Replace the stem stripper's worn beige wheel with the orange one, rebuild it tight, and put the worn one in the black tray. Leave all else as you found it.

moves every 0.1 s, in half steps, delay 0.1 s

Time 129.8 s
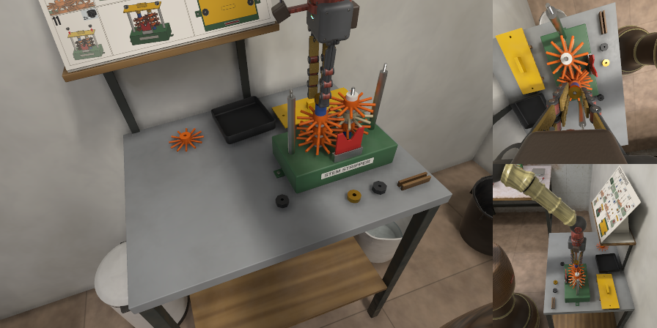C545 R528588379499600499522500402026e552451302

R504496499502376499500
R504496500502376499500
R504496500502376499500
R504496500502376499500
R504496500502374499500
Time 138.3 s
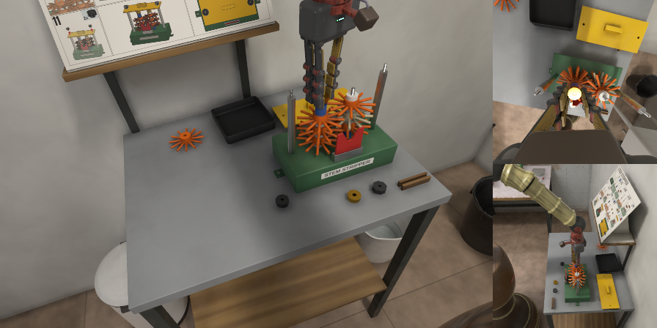C545 R530588381500600501578499563026e552450302

R502494495500378500500
R502494495500378500500
R503494497499378498500
R505496496501376497500
R505496496502376499500
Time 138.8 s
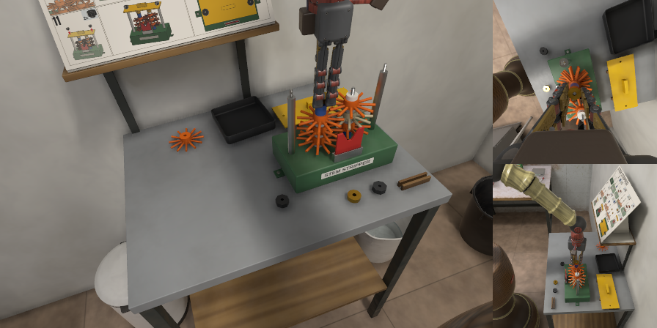C545 R529588381500600501481499598026e552450302

R505496496500378500500
R505496496500378500500
R505496496500378500500
R505496496499386498514
R505496496500426500512
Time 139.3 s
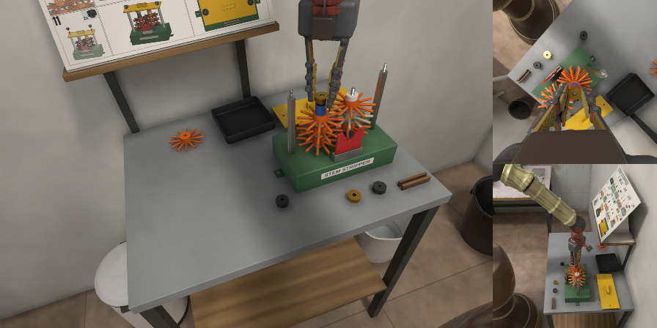C545 R528587381499600501404499528026e552450302

R505496496500470500500
hold
R504494499
hold
hold
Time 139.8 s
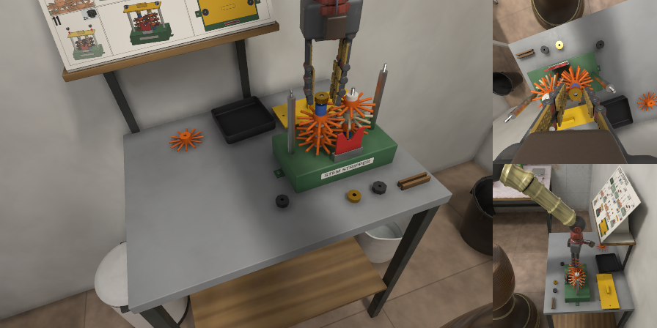C545 R528587380499600500400499495038e552450302

hold
hold
hold
R503498497500548500500
R501498497500596500500
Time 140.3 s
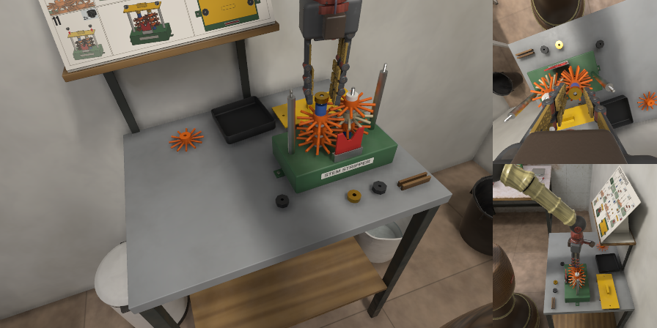C545 R528587380499600500400499497038e552450302

R502496499500620500500
R502496499500622500500
R502496499500622500500
R502496499500622500500
R502496499500622500500
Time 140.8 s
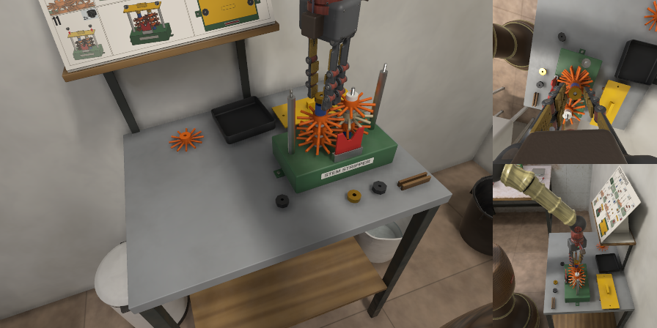C545 R528587381500600501449499586038e552451302

R504498499501624502500
R503498497501624502500
R503496497500622500500
R502496499500622500500
R502496499500622500500
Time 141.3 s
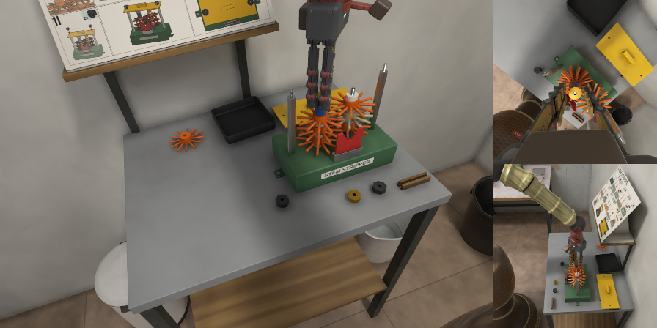C545 R529587381501600501553499585038e552450302

R504496499500622500500
R504496499500622500500
R504496499501622502500
R504498499501622502500
R504498499501622502500
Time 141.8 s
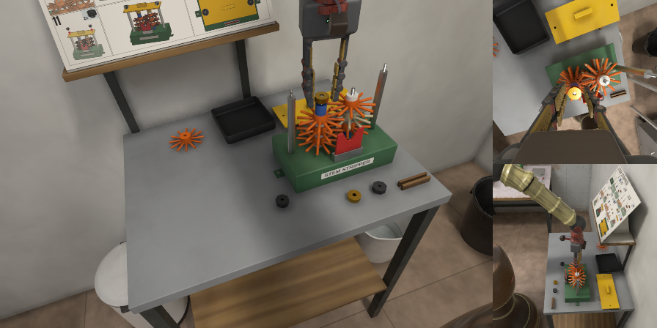C545 R530587380501600500600499492038e552451302

R501496497498622501500
R501496497498622501500
R502496499500622500500
R504498499500622500500
R504496499501622502500
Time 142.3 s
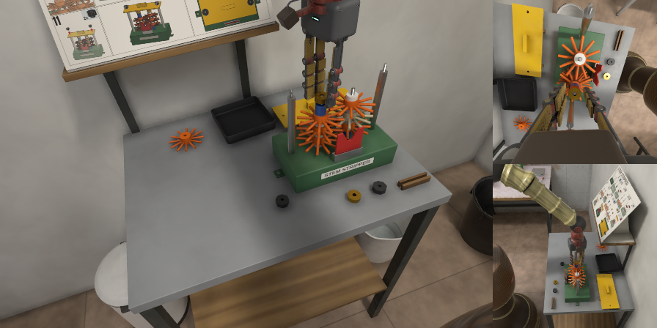C545 R529587380500600499539499408038e552451302

R503496497501622502500
R501496497500614500479
R501498497500574500500
R502498499500530500500
hold
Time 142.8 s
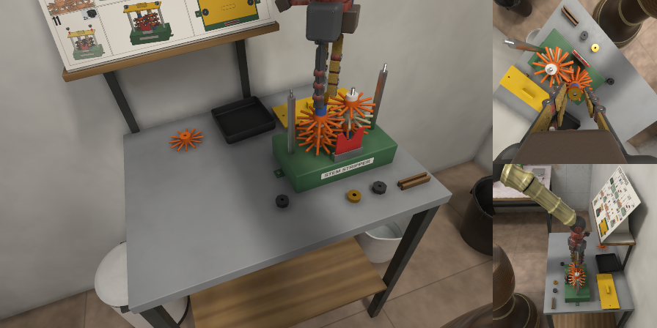C545 R528587380499600500455499411035e552451302

hold
hold
hold
hold
hold
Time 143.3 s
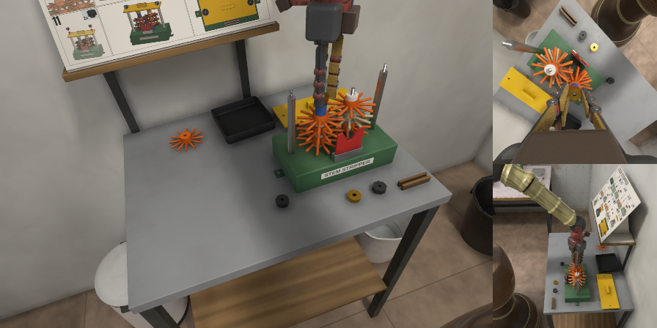C545 R528587379499600499454499411026e552451302

hold
R502496499502492499500
R502496499502452499500
R502496499500406500500
R502496499500382500500
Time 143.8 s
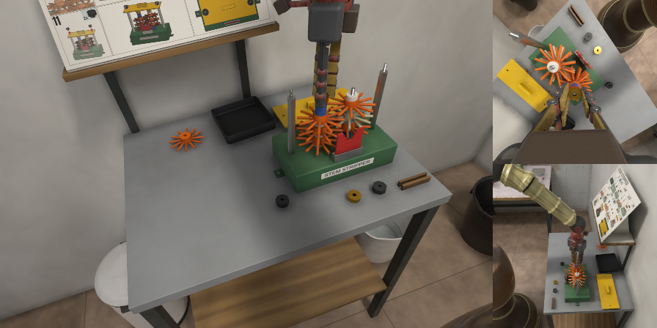C545 R528587379500600499475499403026e552451302

R502496499502378499500
R502496499500378500500
R502496499500378500500
R501496497500378500500
R501496497500378500500
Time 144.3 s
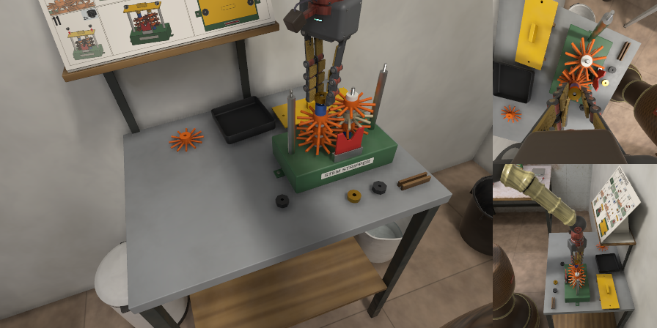C545 R529587380500600500574499433026e552451302

R501496497500378500500
R501496497500378500500
R501494497500376500500
R500494496500376500500
R502494495500378500500
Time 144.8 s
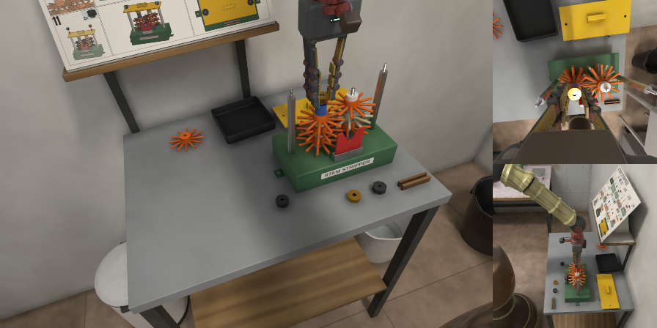C545 R530587381501600500594499535026e552451302

R502494495500378500500
R503494497500378500500
R505494496500378500500
R505494496500378500500
R505494496502378499500
